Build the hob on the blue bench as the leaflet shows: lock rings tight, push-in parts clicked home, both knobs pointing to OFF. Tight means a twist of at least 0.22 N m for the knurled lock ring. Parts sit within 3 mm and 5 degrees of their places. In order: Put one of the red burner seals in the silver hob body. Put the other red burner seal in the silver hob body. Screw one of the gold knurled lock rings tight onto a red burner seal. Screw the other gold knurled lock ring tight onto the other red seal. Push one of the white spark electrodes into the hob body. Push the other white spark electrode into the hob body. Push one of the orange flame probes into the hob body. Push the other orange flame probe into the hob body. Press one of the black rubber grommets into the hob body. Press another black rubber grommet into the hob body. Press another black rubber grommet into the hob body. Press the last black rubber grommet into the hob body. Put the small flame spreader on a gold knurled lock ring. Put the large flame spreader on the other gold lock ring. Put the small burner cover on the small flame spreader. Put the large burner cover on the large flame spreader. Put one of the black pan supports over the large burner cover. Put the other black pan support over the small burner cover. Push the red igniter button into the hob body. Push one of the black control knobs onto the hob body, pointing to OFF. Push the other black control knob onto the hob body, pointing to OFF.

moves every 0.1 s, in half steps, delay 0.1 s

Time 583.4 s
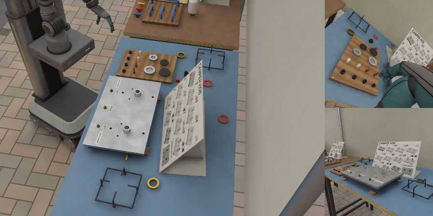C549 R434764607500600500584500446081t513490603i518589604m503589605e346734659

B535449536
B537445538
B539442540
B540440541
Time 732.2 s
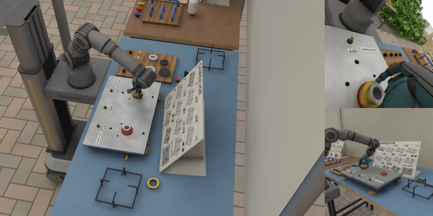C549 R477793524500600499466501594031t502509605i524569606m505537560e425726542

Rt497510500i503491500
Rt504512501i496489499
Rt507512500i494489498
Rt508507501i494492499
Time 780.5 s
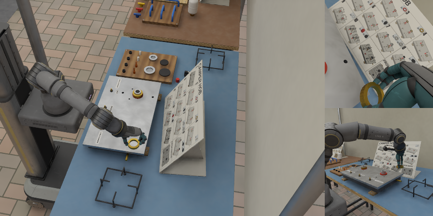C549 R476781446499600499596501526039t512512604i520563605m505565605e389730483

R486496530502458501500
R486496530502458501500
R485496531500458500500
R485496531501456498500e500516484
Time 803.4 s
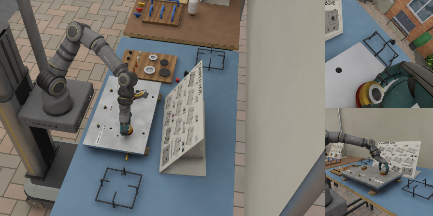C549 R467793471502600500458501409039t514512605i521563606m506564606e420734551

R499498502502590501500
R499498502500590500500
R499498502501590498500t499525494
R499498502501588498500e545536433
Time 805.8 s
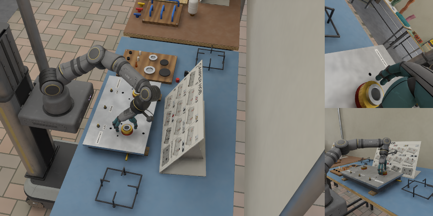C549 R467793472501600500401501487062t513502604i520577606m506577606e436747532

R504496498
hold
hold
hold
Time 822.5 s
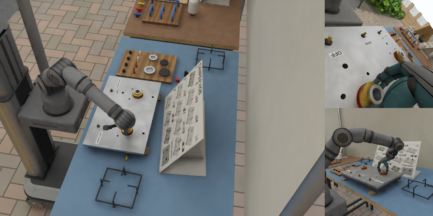C549 R467793471500600499510501600039t512512605i520563605m505563605e407730493

R500498500500548500500
R500498500500546500500
R501498498500546500500
R500500497500546500500
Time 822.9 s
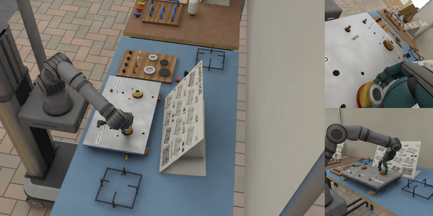C549 R467793471500600500538501592039t512512605i520563605m505563606e403725496

R498500499500546500500
R498500499500546500500
R498500499500546500500
R498500499500546500500
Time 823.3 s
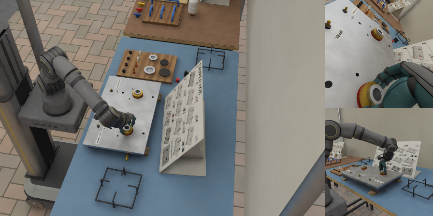C549 R467793471500600500563500578039t512512605i520563605m505563606e398722501

R498498499500546500500
R498498499500546500500
R498500499500546500500
R498500499500546500500
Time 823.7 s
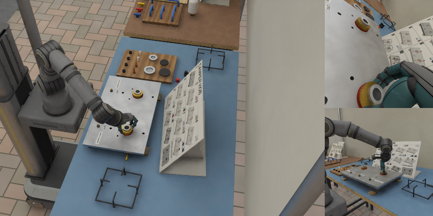C549 R467793471500600500583500556039t512512604i520563605m505564606e395718506

R498498499500546500500
R498498499500546500500
R498500499500546500500
R498500499500546500500
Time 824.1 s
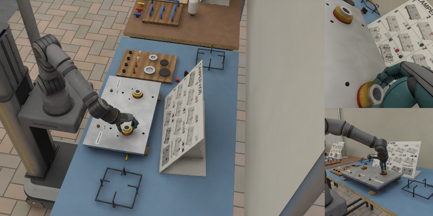C549 R467793471500600500595500530039t512512604i520563606m505564606e391716512

R498500499499544502500
R498498499499544502500t505527493m499485495
R498498499500546500500
R498500499500546500500
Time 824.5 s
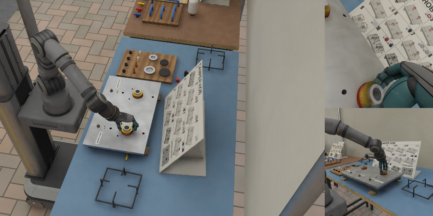C549 R467793471500600500600500502039t513512605i520564606m505564606e388715517

R497500500500546500500
R499500502500546500500
R499498502500546500500
R499498502500544500500t501526493i498483496
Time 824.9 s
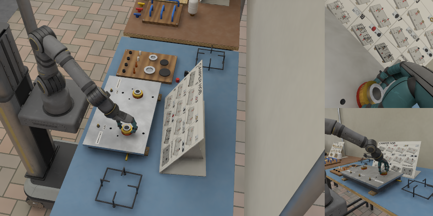C549 R467793471500600500595500469038t514513604i520564606m504563606e385714521

R500498500500544500500
R500498500500546500500
R500498500499546502500
R499500502499546502500
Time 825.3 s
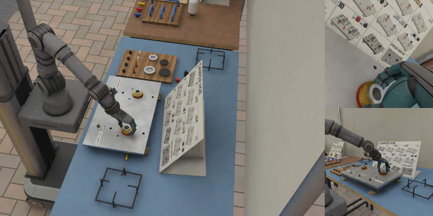C549 R467793471500600501585500447038t514513604i520564606m504563606e384714523

R499500502500546500500
R499500502500546500500
R500498500500546500500
R500498500499546502500
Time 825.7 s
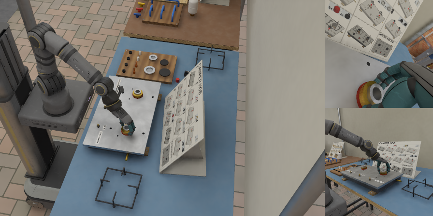C549 R467793471500600500566500425038t514513604i520564606m504563606e385714524

R500498500499546502500t500526493
R500498500500546500500
R500498500500546500500
R500498500500546500500
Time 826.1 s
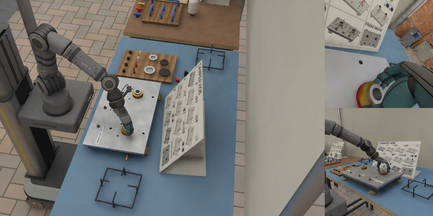C549 R467793471501600500541500409038t513513604i520564606m504563605e388714522

R500498500500546500500
R500498500500546500500
R499498502500546500500
R499500502502544501500
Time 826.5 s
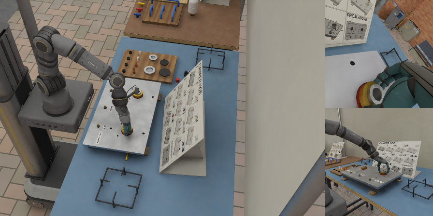C549 R467793471501600500513500401038t512513604i520564606m504563605e392715518

R499500502502544501500
R499498502502546501500
R499498502500546500500
R499500502500546500500
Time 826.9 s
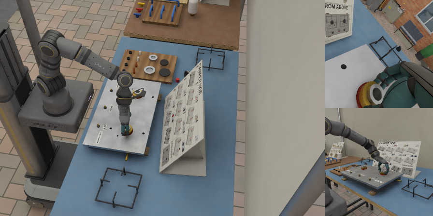C549 R467793471501600500481500402038t512513604i520564606m504563605e398717514

R499500502500544500500
R499498502502544501500
R499498502502546501500
R500500500500546500500
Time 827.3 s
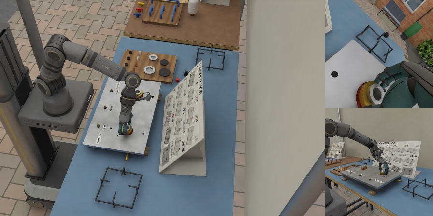C549 R467793471501600500454500411038t512513604i520564606m504563605e404720511

R499500502500546500500e530520476
R500498500500544500500
R500498500502544501500
R500498500500546500500
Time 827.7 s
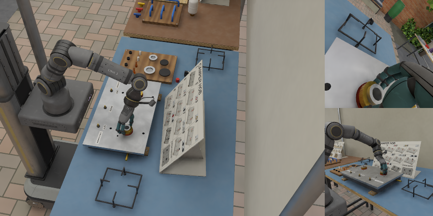C549 R467793471501600500433500426038t512513604i520563605m504563605e410724507

R500500500500546500500
R500500500500546500500
R500500500501544498500
R500500500501544498500
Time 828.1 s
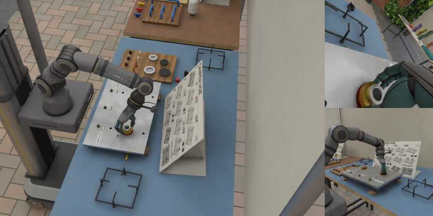C549 R467793471500600499414500448038t511512604i520563605m504563605e415728505

R500498500500544500500t504527493m501486495
R500498500500546500500
R500498500500546500500
R500500500500544500500
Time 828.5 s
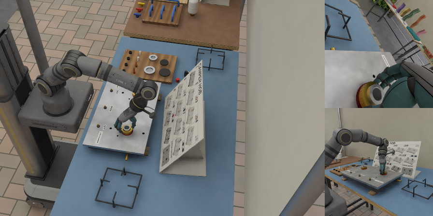C549 R467793471500600499403500475038t512512604i520563605m505563605e418732502

R501500498500528500500
R501498498500514500500
hold
hold
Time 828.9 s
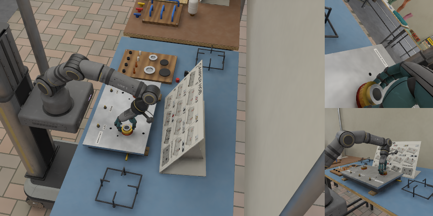C549 R467793471500600499400500491038t512512604i520563605m505563605e420734501

hold
Rt502514498i499492498m500493498
Rt500501500i500499500m500499500
Rt500499500i500501500m500501500
Rt500499500i500501500m500501500
Rt500498500i500502500m500502500
Rt500498500i500502500m500502500
Rt501493500i499508500m500508500
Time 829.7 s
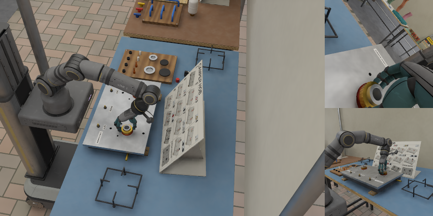C549 R467793471500600499400500491045t512509604i521566606m505566606e420734501

Rt501492500i499511500m500511500
Ri500508500m500509500
Rt500497500
hold
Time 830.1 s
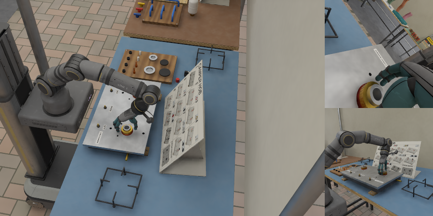C549 R467793471500600499400500491062t512502604i520576606m505577606e420734501

hold
hold
R500500500501500498500
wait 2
R500498500500478500500
R500498500500454500500
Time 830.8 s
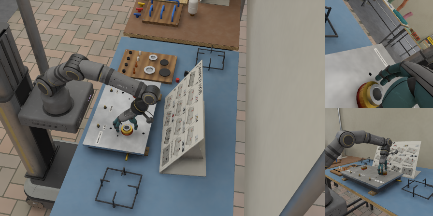C549 R467793471501600500400501491062t512502604i520576606m505577606e419733501

R500498500500422500500
R500498500500400500500
R500498500500386500500
R500498500500382500500
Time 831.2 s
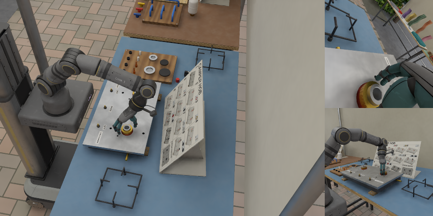C549 R467793471501600501418501443062t512502604i520576606m505577606e412725507

R502498501500382500500
R500498500498382499500
R500498500498382499500
R500498500500382500500
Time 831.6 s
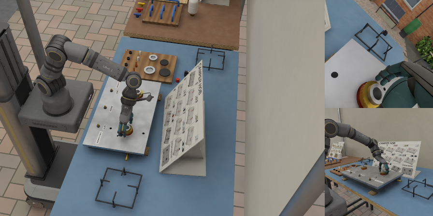C549 R467793471500600501488501401062t512502604i520576606m505577606e397717516

R500500500500382500500
R500500500501384498500
R498500499501398498500
R501498498500414497500
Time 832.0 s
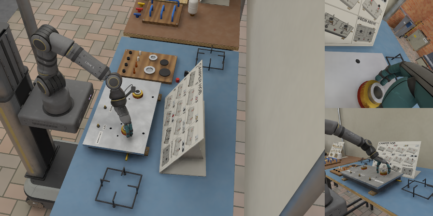C549 R466793472499600501557502418062t512502604i520576606m505577606e386714523

R503498497500426497500
R503498497501428498500
R501498496500426500500
R503498497500424500500
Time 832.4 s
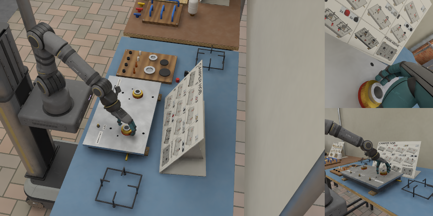C549 R466793471499600501585501447062t512502604i520576606m505577606e384714523

R504500498501416498500
R504498498501402498500
R503500500500400497500
R503498500500412497500
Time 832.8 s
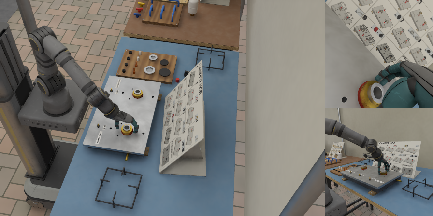C549 R467793471499600501600501500062t512502604i520576606m505577606e389715516

R500500500501440498500
R500500500500468500500
hold
R502500501500498500500
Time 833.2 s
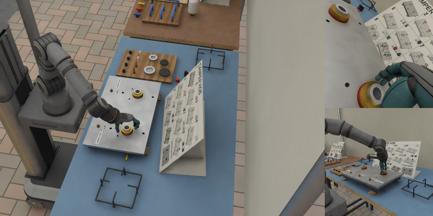C549 R467793471500600500594500534062t512502604i520576606m505577606e393717511

hold
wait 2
R501502498t500503500i500498500m500497500
Rt500505500i500496500m500495500
Rt500505500
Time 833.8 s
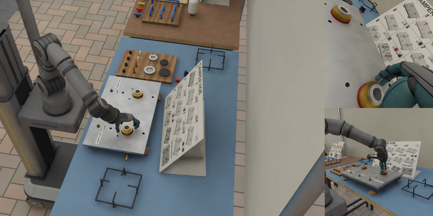C549 R467793471500600500594500534058t512504604i520574606m505575606e393717511

Rt500505500i500496500m500495500
Rt500505500i500496500m500495500
Rt500505500i500496500m500495500
Rt500504500i500495500m500495500
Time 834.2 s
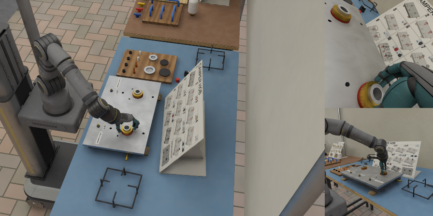C549 R467793471500600500594500534047t512509604i520569606m505569606e393717511

Rt500504500i500496500m500494500
Rt500504500i500495500m500494500
Rt500499500i500495500m500500499
R500500500t500504500i499498500m500497499
R500500500t501515498i499494499m500492498
Rt502526494i499489497m500487496
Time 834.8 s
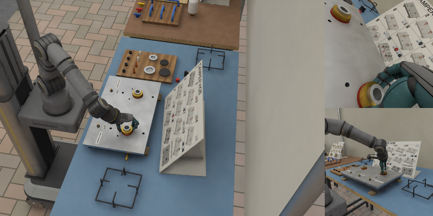C549 R467793471500600500594500534039t512513604i520564605m505565605e393717511

Rt503528493i499487497m500485496
Rt502520496i499491498m500489497
Rt501518497
hold
Ri499492499
R500500500500502500500
R500500500500512500500
R500500500500522500500
R501500498500528500500
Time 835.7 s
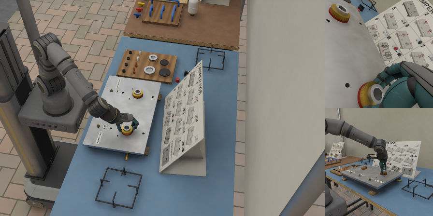C549 R467793471500600500596500528039t512513605i521564605m505565605e392716512

R501500498500530500500
R501498498500532500500
R500498500500532500500
R500498500500532500500
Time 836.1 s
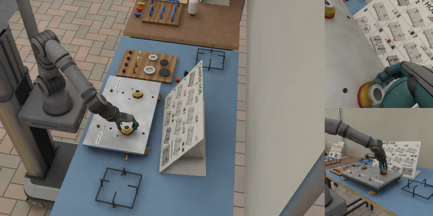C549 R467793471500600500600500509039t512513605i521564605m505565605e390715516

R501498498500532500500
R501498498500532500500t503519496
R500498497500532500500t504520496i498491499
R500500497500530500500t503519496i498492498
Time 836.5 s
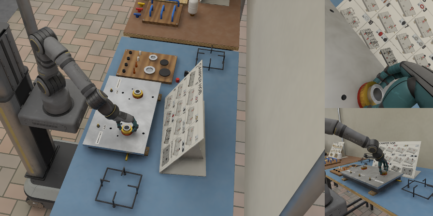C549 R467793471500600501599500489039t512513604i521564605m505565605e387714518

R501500498500530500500t503520496i498491498
R500500500500532500500t502523495i499489498m500488497
R498498499500532500500t503526494i498488498m499486496
R498498496500532500500t506527493i498488498m499485496
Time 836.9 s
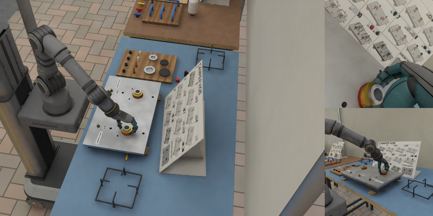C549 R467793472500600501595500470039t509513604i521564605m506566605e386714521

R499498494500532500500
R498498496500526500500t509526493
R498498496500518500500
R501500498500496500500
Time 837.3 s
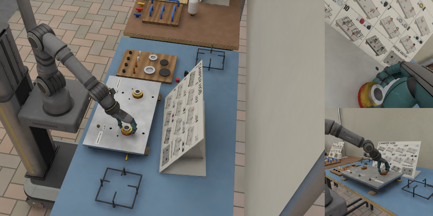C549 R467793471500600501590500456038t508514604i522564605m505566605e385714522

hold
Rt511526493
hold
hold
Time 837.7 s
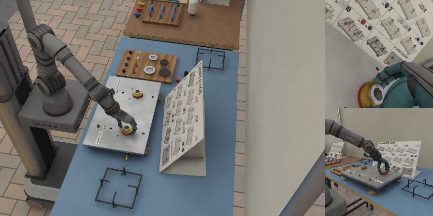C549 R467793471500600501592500460039t510513604i522564605m505565605e385714522

R501500498500496500500t507519496i498491498m500489497
R501500498500490500500t502506500i499497500m500497500
Rt500499500i500501500m500501500
R500500500502496501500t499499500i500502500m500502500
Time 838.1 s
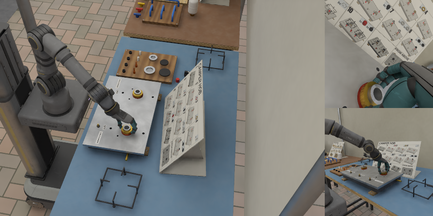C549 R467793471500600500593500464041t510511604i522564605m505566606e385714521

Rt500499500i500502500m500502500
Rt500499500i500503500m500502500
Rt501494500i500506500m500506500
Rt502491500i499509500m500509500
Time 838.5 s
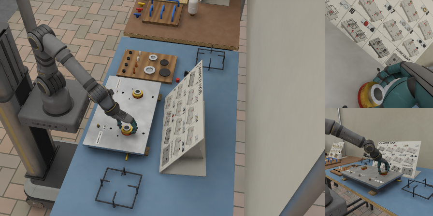C549 R467793471500600501593501464047t510509604i522568605m505569606e385714521

Rt502493500m500507500
Rt502497500m501503500
R501496498i499501500
R501486498
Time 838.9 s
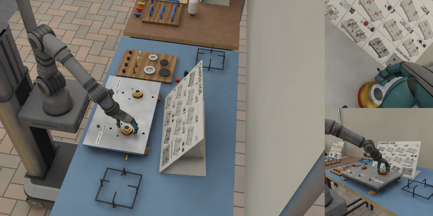C549 R467793471500600501593501464060t512503604i521575605m505576606e385714521

R500470500
R501448506
R502436517500496500500t500502500
R504442542500488500500t500507500i500498500m500497499
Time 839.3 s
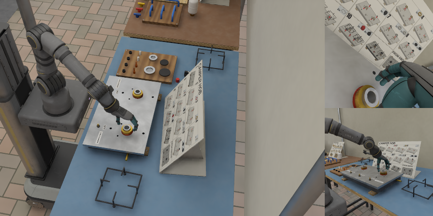C549 R467785472500600501594500465060t513503604i520575605m506576606e383714524

R505460566500480500500t500502500
R504478586500476500500t500507500i500496500m500496499
R504488593500474500500t500499500i500499500m500499500
R504492599500472500500t500499500i500499500m500499500
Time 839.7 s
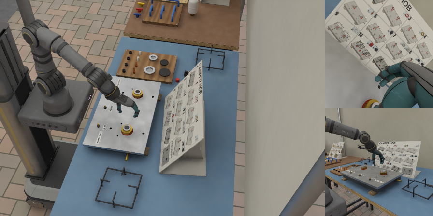C549 R468780487500600500598500478051t513509604i520572605m506572605e377714529

R504492602500470500500t500499500i500499500m500499501
R506490603500470500500
R506490603500472500500t500502500i500497500m500497500
R506488603502472501500t500506500
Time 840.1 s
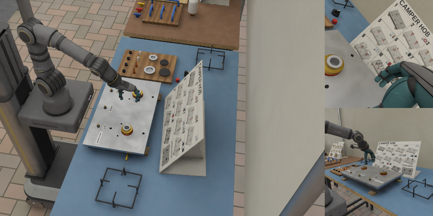C549 R469778506500600500600500496051t513508604i520571605m506571606e371714532

R504490602502472501500t500501500i500499500m500499500
R504492602502472501500t500503500i500498500m500498500
R504496602500472500500t501509499i500494499m500494499
R504500602500474500500t500501500i500498500m500498500
